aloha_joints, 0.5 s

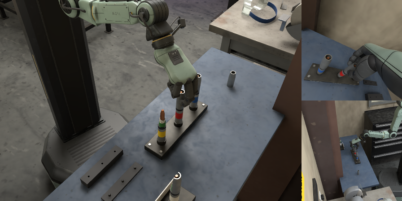R joints -14 5 102 -12 -70 18, 612 111 147, 3 -1 -100, 100 -6 3, 16, tips 18 39 148, 31 72 149, 8 76 149, -13 52 67. Torso joints 844. Base. Camera 1077 -351 767, -57 43 -70, 60 80 0
[-0.246, 0.095, 1.780, -0.207, -1.230, 0.311, 0.14, 0.018, 0.039, 0.148, 0.031, 0.072, 0.149, 0.008, 0.076, 0.149, -0.013, 0.052, 0.067, 0.844, 0.000, 0.000, 0.000]

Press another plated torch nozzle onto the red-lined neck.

[-0.244, 0.098, 1.784, -0.205, -1.240, 0.307, 0.25, 0.018, 0.031, 0.148, 0.031, 0.082, 0.150, 0.008, 0.084, 0.149, -0.013, 0.051, 0.071, 0.844, 0.000, 0.000, 0.000]
